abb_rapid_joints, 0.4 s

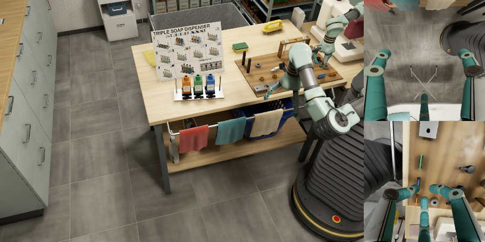R joints 90 35 -99 113 -124 97 -80, 447 -139 113, 1 1 -100, 63 -78 0, 24, tips 0 -20 147, 17 10 146, -17 10 147. L joints 137 85 -108 115 -135 150 -118, 319 466 316, 0 0 -100, 0 -100 0, 142, tips 0 82 147, 71 -41 147, -71 -41 147. Torso joints 433. Base. Camera -88 1396 1231, 51 -44 -74, -68 -73 -4
T_ROB_R: MoveAbsJ [90.0,35.5,-99.1,113.3,-123.9,97.2,-80.4], vmax, fine, tool0;
T_ROB_R: g_MoveTo 23.7;
T_ROB_R: Set_thumb [0.0,-19.9,146.6];
T_ROB_R: Set_index [17.4,10.1,146.5];
T_ROB_R: Set_middle [-16.8,9.9,146.7];
T_ROB_L: MoveAbsJ [136.5,85.0,-108.2,115.4,-135.3,149.9,-118.5], vmax, fine, tool0;
T_ROB_L: g_MoveTo 142.1;
T_ROB_L: Set_thumb [0.0,82.0,146.6];
T_ROB_L: Set_index [71.1,-41.0,146.5];
T_ROB_L: Set_middle [-71.1,-41.1,146.5];
Set_torso [433.0];
Set_base [0.0,0.0,0.0];

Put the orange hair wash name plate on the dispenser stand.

T_ROB_R: MoveAbsJ [89.1,46.1,-105.8,123.6,-127.1,91.5,-96.2], vmax, fine, tool0;
T_ROB_R: g_MoveTo 24.0;
T_ROB_R: Set_thumb [0.0,-20.0,146.8];
T_ROB_R: Set_index [17.4,10.2,146.7];
T_ROB_R: Set_middle [-17.3,10.3,147.0];
T_ROB_L: MoveAbsJ [136.5,85.0,-108.2,115.3,-135.4,149.8,-118.6], vmax, fine, tool0;
Set_base [-0.1,-0.2,0.0];
